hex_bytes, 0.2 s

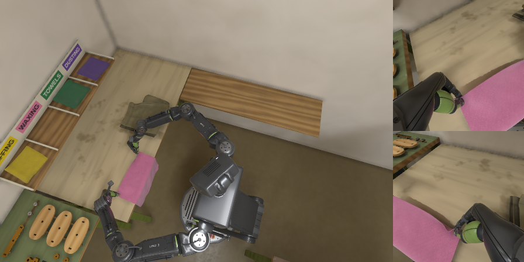R -392 1377 474, 18 82 -55, -92 34 19, 0, tips 13 43 124, 17 52 126, 6 45 63, -10 43 56, -22 42 51. L -480 1375 206, 41 90 13, 86 -34 -38, 0, tips 14 -40 125, 17 -50 125, 6 -45 62, -10 -43 56, -22 -42 51. Base. Camera 1429, 0 91 41, 100 0 0

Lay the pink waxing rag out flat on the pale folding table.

7FD809801800800800FFF8008008008008008008008008008008008008008008008007FA80280A7FF802FEC80080080080080080080080080080080080080080080098080080B
